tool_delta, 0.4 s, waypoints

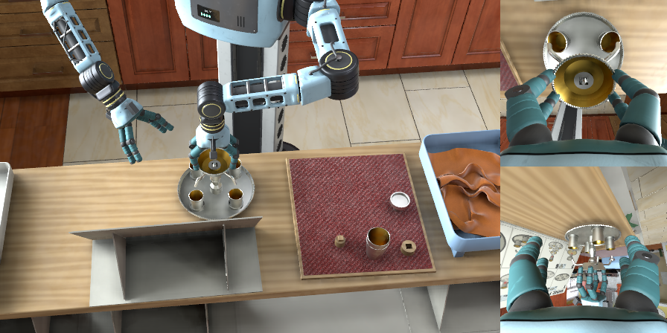R -262 1414 1215, 59 71 -40, 56 0 83, 112, tips 19 -66 131, 19 66 131, -19 66 131, -19 -66 131. L -88 1392 1138, 0 100 0, -100 0 -4, 76, tips 19 46 131, 19 -46 131, -19 -45 131, -19 46 131. Base. Camera 1525, 0 78 63, 100 0 0

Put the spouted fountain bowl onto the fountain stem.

R500500500t500500500i500500500m500500500r500500500 L500500502500500500485t500486500i500521499m500522499r500479499 B500500500
